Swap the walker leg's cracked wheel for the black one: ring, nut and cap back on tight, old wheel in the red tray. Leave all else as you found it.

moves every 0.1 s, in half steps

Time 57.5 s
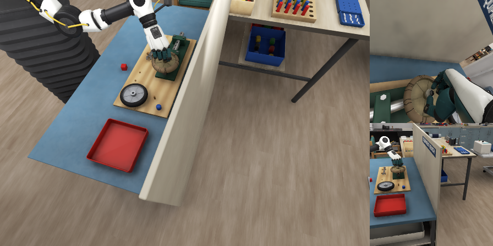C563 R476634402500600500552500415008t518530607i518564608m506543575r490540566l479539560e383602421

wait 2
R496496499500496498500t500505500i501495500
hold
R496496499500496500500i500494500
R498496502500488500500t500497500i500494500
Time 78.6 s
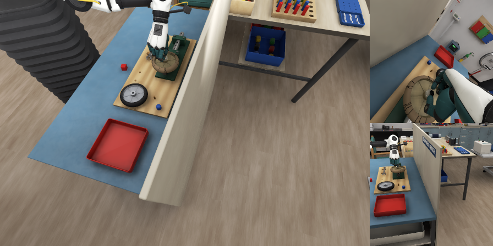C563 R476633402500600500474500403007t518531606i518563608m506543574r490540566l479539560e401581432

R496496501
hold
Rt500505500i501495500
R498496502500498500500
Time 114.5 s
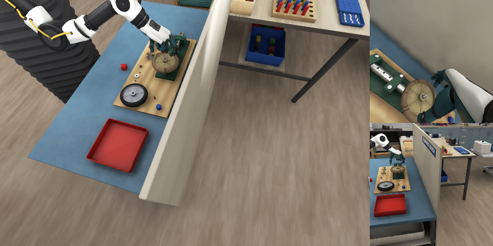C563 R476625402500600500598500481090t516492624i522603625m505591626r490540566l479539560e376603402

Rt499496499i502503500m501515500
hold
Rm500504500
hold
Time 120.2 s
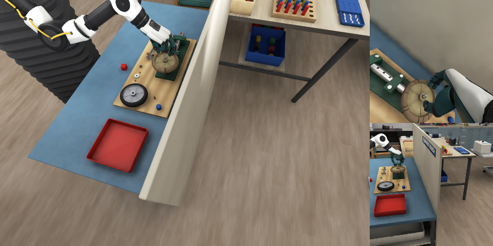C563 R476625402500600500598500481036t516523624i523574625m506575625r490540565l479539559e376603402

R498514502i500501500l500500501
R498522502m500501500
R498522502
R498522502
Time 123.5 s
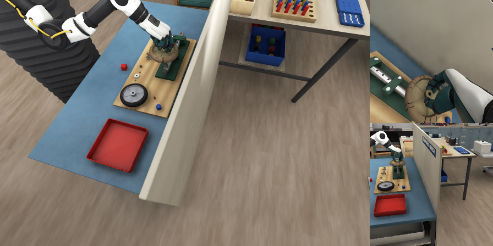C563 R476619402500600500598500481015t515531624i525561626m505561625r491540558l479539553e378602401

hold
R498492502
Rr499501499l500501499
hold
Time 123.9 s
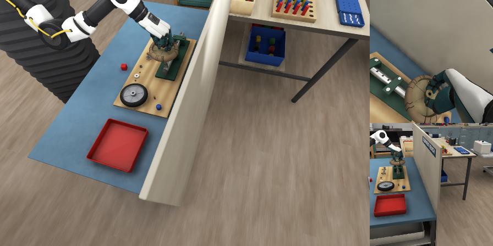C563 R476619402500600500598500481015t515531624i525561626m505561625r490541556l478541551e378601401

R493496493500506500500
R487496482500514500500i497489496r500502499
R479496458500530500500
R469498434500546500500
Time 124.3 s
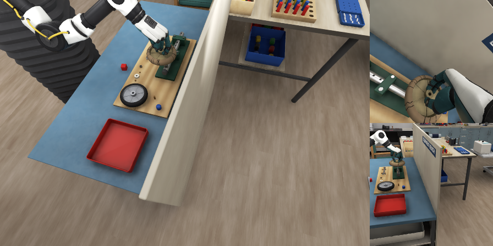C563 R473619395500600500594500465015t516531624i523561626m505561625r490543556l478541551e376601399

R461502416500558500500
R457504408500562500500
R454510401500564500500
R451518396500564500500
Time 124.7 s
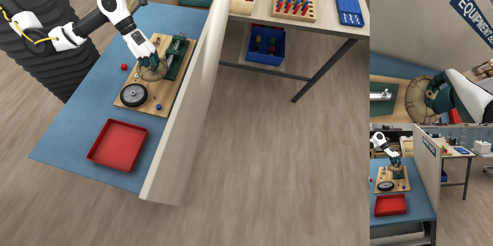C563 R464622375500600501569500427015t516531624i523561626m505561625r490543556l478541551e371600388

R447528396500562502500t501519494
R446532398498558502500
R448532398498552500500
R450528398500544500500
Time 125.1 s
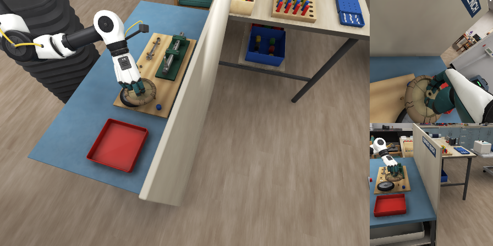C563 R453629353500600500534500406015t515531624i523561626m505561625r490543556l478541551e364595376

R449524394500534500500
R447520392500522500500
R447514392498512500500
R449510394
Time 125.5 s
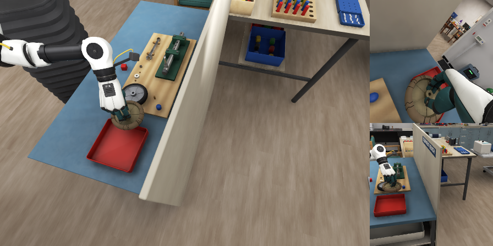C563 R442635329500600500520500402015t515531624i523561626m505561625r490543556l478541551e356582361

R452508401
R457506408
R467504430
R478500452
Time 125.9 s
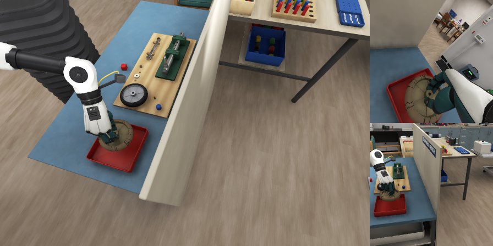C563 R434637311500600500520500402015t515531624i523561626m505561625r490543556l478541551e351564350

R488496476
R493494493t500519493
hold
hold
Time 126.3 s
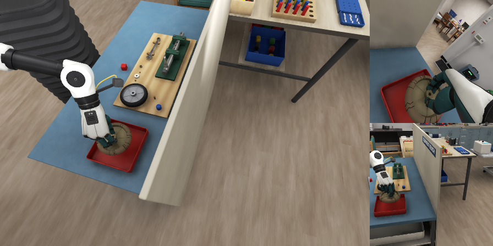C563 R433637309500600500520500402015t514531624i523561626m505561625r490543556l478541551e351562349

hold
hold
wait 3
R495502503
R496516501
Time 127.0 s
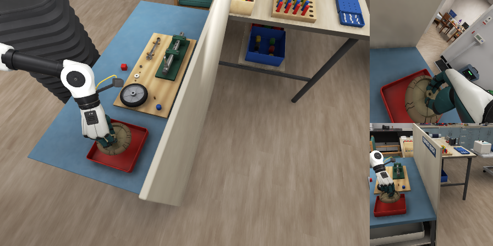C563 R433638309500600500520500402015t514531624i523561626m505561625r490543556l478541551e351563350

R496534501
R496546501
R498544502500500500500
R499532504
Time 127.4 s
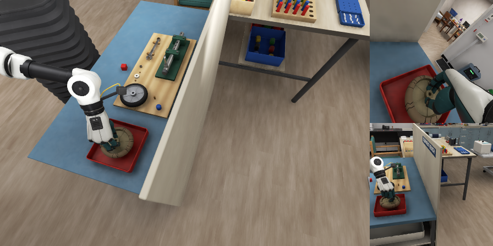C563 R433647309500600500520500402015t514531624i523561626m505561625r490543556l478541551e351578356

R497520504
R498510502
R498502502
hold
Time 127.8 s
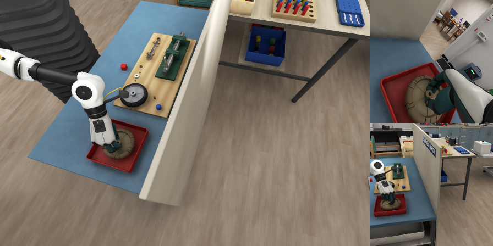C563 R433651309500600500520500402015t514531624i523561626m505561625r490543556l478541551e352582359

hold
hold
hold
R500494500
hold
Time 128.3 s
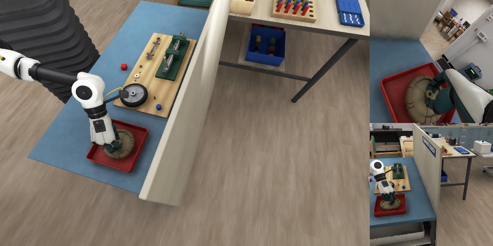C563 R433651309500600500520500402015t514531624i523561626m505561625r490543556l478541551e352582359

R500494502
hold
hold
Rt501509498i499494498m500495498
Rt499500500i500499500m500499500
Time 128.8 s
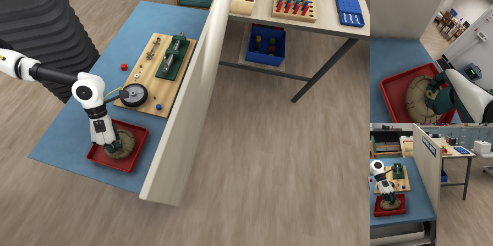C563 R433651309500600500520500402016t514530624i523561626m505561625r490543556l478541551e352582359

Rt500498500i500502500m500502500
Rt500497500i500505500m500505500
Rt501491500i500513500m500511500r500499502l500499501
R498496502t501485500i500516500m500515500r500496503l500498505
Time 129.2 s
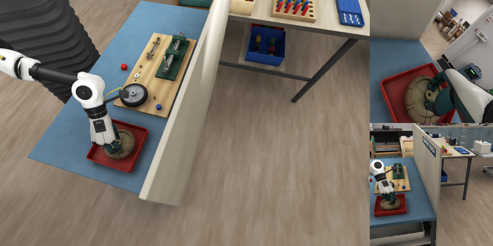C563 R433651309500600500520500402032t514523624i524570626m505570625r490542557l478541551e352582359

Rt501490500i500511500m501511500r500499505
Rt500496500m501505500r500499504
Rr500501505l501500502
Rl501500502
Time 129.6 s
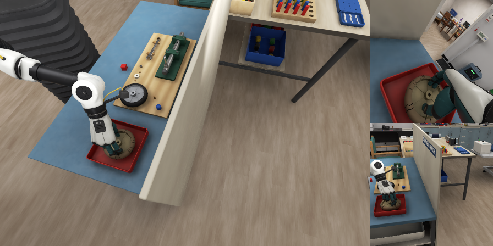C563 R433651309500600500520500402047t515516624i523578626m506578625r490541563l478539556e352582359

R497488504r500500503
R497476504l500500502
R500462502r500500502
R500454500r500499501l500500502
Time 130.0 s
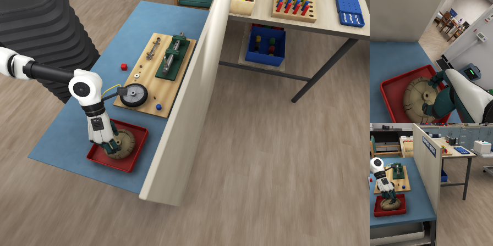C563 R433646309500600500520500402047t515516624i523578626m506578625r490541565l478539559e351578356

R500452512500498500500r500499501
R501460531500494500500
R504470560500488500500
R507474590500482500500
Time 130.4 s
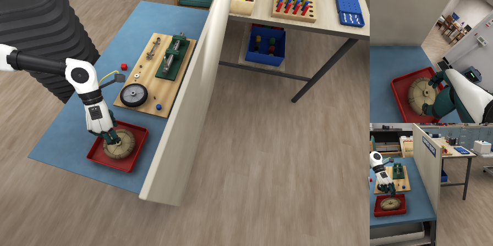C563 R434639317501600499526499403047t515516624i523578626m506578625r490540566l478539560e350565350

R509478615500476502500
R509484629502474502500
R508490631502474500500
R511492630502474500500
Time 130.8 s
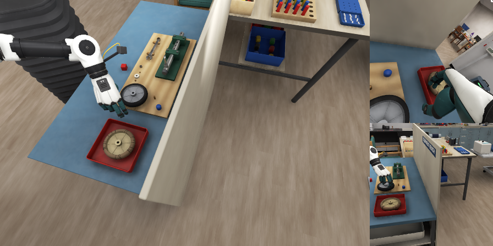C563 R437637344500600499544499410047t515516624i523578626m506578625r490540566l478539560e349563349

R514496624502474500500
R514502612500476500500
R511508589500482500500
R506512558500488500500
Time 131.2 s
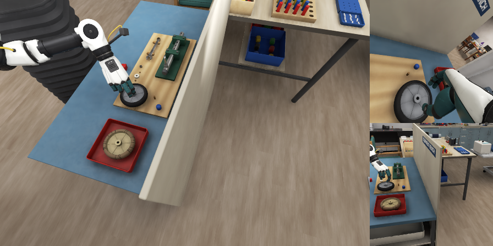C563 R439638365500600500557500418047t515516624i523578626m506578625r490540566l478539560e346590363

R503510529
R500504512
hold
R500498502
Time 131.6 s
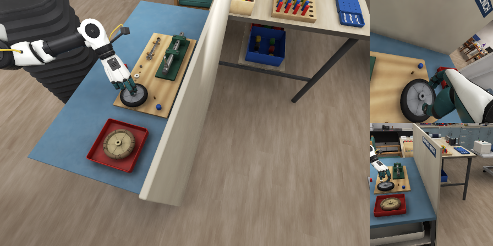C563 R440639367500600500558500418047t515516624i523578626m506578625r490540566l478539560e346595368

hold
R500502502t500503500i500498500m500499500
R500510502500498500500t501509499i500495499m500496499r500501498l501500499
R502522502t500503500i500498500m500498500r500501500l501500500
R502530502500500500500t500508499i500495499m500495499r500500498l500500498
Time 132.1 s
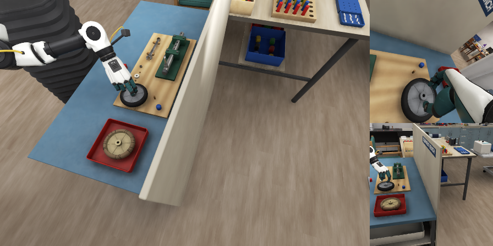C563 R440642367500600500559500419038t515521624i523575625m506575625r490541565l479539559e346597369

R501528504t500497500i500501500m500500501r500500501l500500501
R499522504i500501500l500500501
R500516502
R500514500m500501500
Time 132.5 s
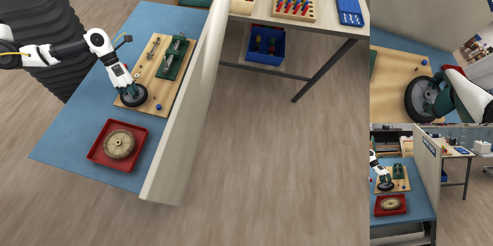C563 R440648367500600500558500419040t515519624i524575625m506575626r490541566l479539560e345601373

R500508502
R500502502
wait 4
R500498502
hold
hold
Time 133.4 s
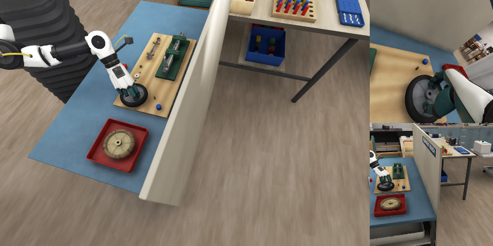C563 R440649367500600500558500419041t515519624i524575625m506575625r490541566l479539560e345602375

hold
Rt500504500i500495500m500495500
hold
Rt500504500i500495500m500495500
Rt500503500i500495500m500495500
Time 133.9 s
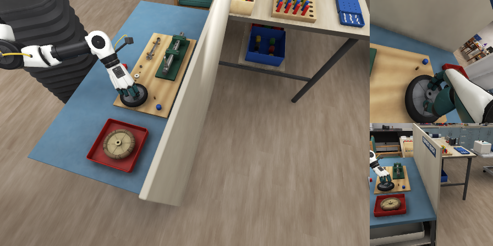C563 R440649367500600500558500419032t515523624i523569625m506570625r490541566l479539560e345602375

Rt500503500i500496500m500495500
Rt500503500i500495500m500495500
Rt499503500i500495500m500495500
Rt499503500i500495500m500495500
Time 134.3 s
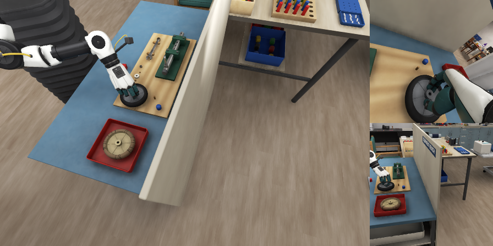C563 R440649367500600500558500419022t515526624i524563625m506564626r490541566l479539560e345602375

Rt500503500i500495500m500499499
Rt500504500i501500500
R500498502i500501500m500501500
Rt501506499i499495499m500495499r500500499l500500499
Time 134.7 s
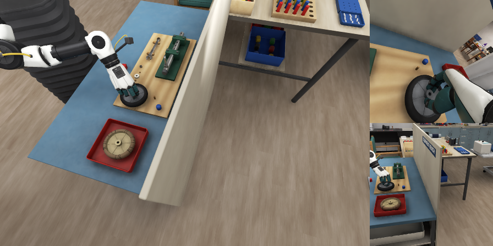C563 R440649367500600500558500419019t515529624i524563626m506564625r490541566l479539560e345602375

Rt501512497i498489497m500491497r500500497l500500497
Rt502518493i498487495m499488495
R500494502t502519494i498489496m499490496r500500497l501500497
R500488502t502520493i498488496m499490496r500500497
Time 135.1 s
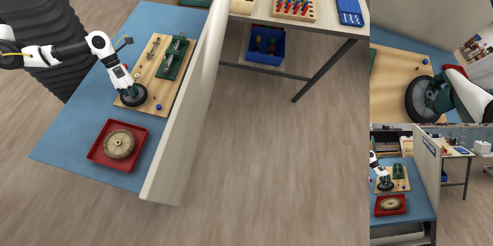C563 R440649367500600500558500419015t515530624i524560625m506560625r490540562l479539556e345602375

R500478502l501501498
R500472502r500500497l500500498
R500472502
R500476502r500500497l500500498
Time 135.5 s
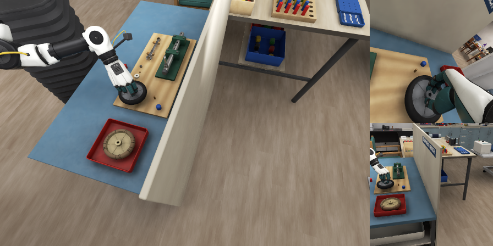C563 R440644367500600500558500419015t514530624i524560625m505560625r491540559l479540554e346599372

R500482502
hold
Rr499501499l500501498
hold
hold
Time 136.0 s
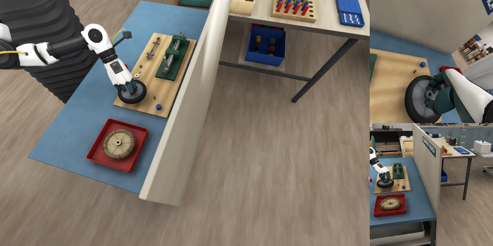C563 R440643367500600500558500419015t514530624i524560625m505560625r490541557l478541551e346598371

R500482502500498500500r500501499l500501499
R505466507500494500500
R519444521500482500500
R536430541500468500500r500501499
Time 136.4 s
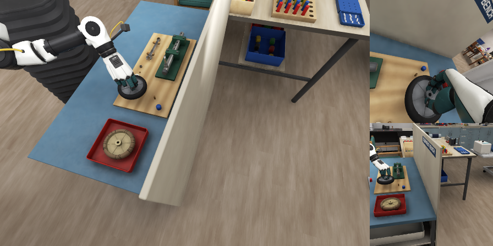C563 R443635370500600500566500425015t514530624i524560625m505560625r490542556l478542551e347595368

R555424558500452500500
R569430571500442500500
R576438576500434500500
R576448576500432500500
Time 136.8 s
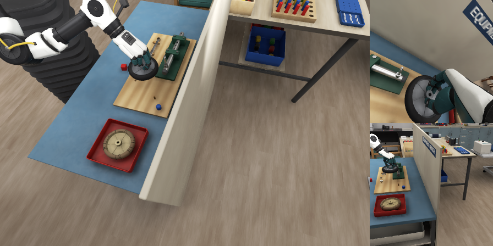C563 R458622384499600500592501460015t514530624i524560625m505560625r490543556l478542550e358596374

R576456578500432498500
R574464577500434498500
R565472570500440498500
R549484557500452498500
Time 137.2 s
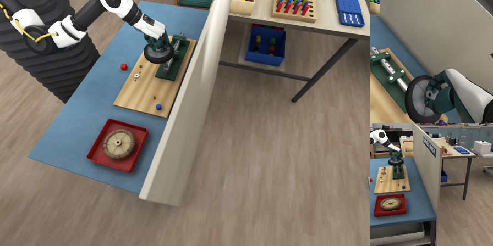C563 R474616399500600500600500504015t514530624i524560625m505560625r490543556l478542550e374598388

R530496536500468500500
R511504516500484500500
R501504504
hold
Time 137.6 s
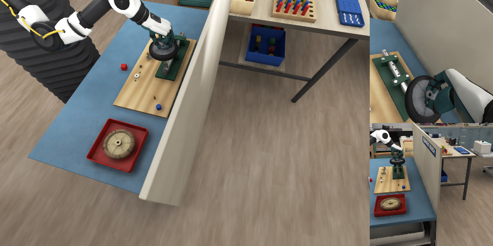C563 R477617402499600500599501515015t514530624i524560625m505560625r490543556l478542550e378597393

hold
hold
R497504504
R495512503
R496516501
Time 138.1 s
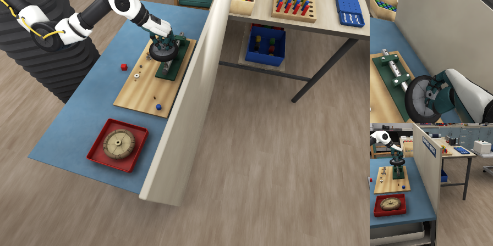C563 R477619402500600500599500515015t514530624i524560625m505560625r490543556l478542550e378598393

R496512501
R496510501
R498508502
R498508502
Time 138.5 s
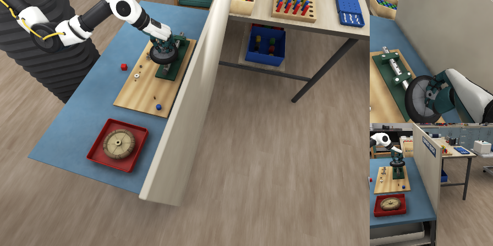C563 R476622402500600500599500515015t514530624i524560625m505560625r490543556l478542550e377599393

R498506502
hold
hold
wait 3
R495494503
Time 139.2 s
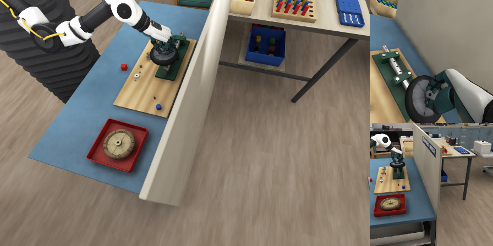C563 R476624402500600500599500515015t514530624i524560625m505560625r490543556l478542550e376599394

hold
hold
hold
R498504502
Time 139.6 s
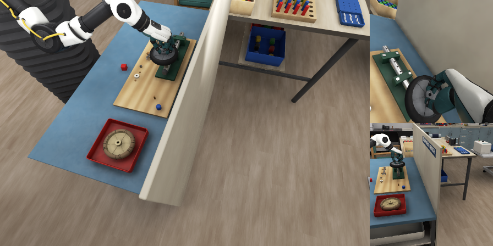C563 R476624402500600500599500515015t514530624i524560625m505560625r490543556l478542550e376599394

R498514502
R498526502
R498534502
R496532501
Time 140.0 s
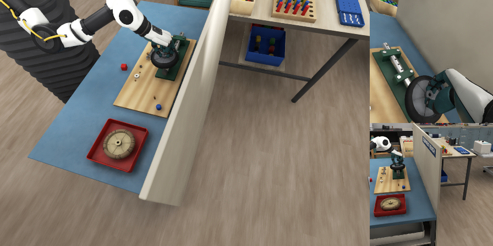C563 R476630402500600500599500515015t514530624i524560625m505560625r490543556l478542550e375601395

R496524501
R498516502
R498508502t503520494i497487496m501490496
R498500502
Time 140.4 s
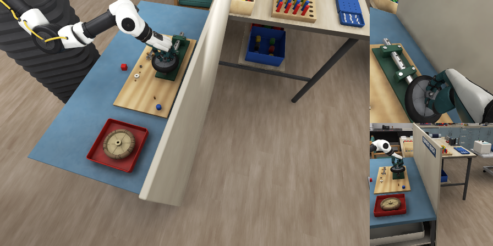C563 R476634402500600500599500515015t514530624i524559625m506560625r490543556l478542550e374602396

hold
hold
R496498501t503516495i498491496m499493497
Rt501505499i499497499m500497499
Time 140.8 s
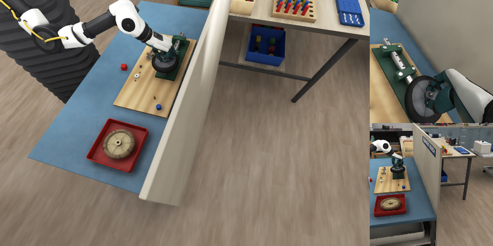C563 R476635402500600500599500515015t514529624i523559626m507561625r490543556l478542550e374602396

Rt500499500i500501500m500501500
Rt500497500i500503500m500503500
Rt500495500i500505500m500505500
Rt501484500i500514500m500516500r500500503l500499503
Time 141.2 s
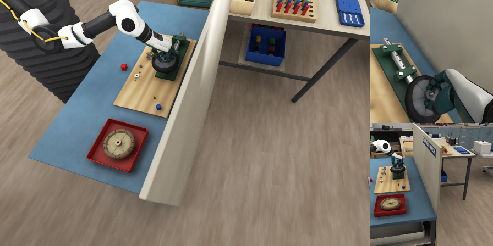C563 R476635402500600500599500515022t514526624i523563626m507564625r490543556l478542550e374602396

Rt501489500i500517499m500516499r500499503
Rm500510500r500498507l501498506
Rm500502500r500499504l500499503
Ri500500501
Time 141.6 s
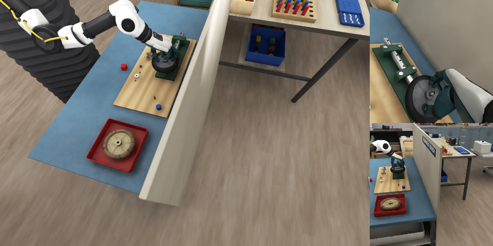C563 R476635402500600500599500515049t515515624i524579625m507579625r490541562l478540556e374602396

R500492502t500501500r500500502l500500502
R498482502t500501500i500498500
R496470501r500500502
R494456499r500500502l501500502
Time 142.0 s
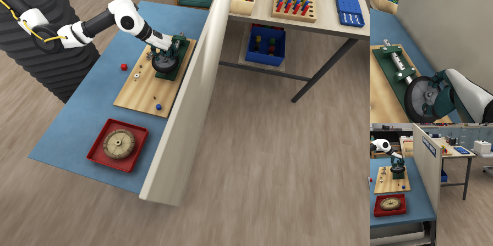C563 R476632402500600500599500515047t515516624i523577625m507578625r490541564l478540558e374601395

R486450498500504500500
R456456495500512500500
R423472489500520500500r500499501
R397500485500526500500
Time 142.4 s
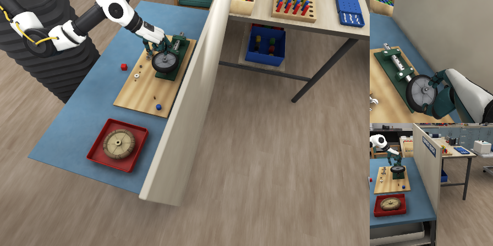C563 R467624401500600500600500507047t515516624i523577625m507578625r490541566l479539559e368601387

R385528483500530500500
R389558485500530500500
R404576490500526502500
R428586492502518502500
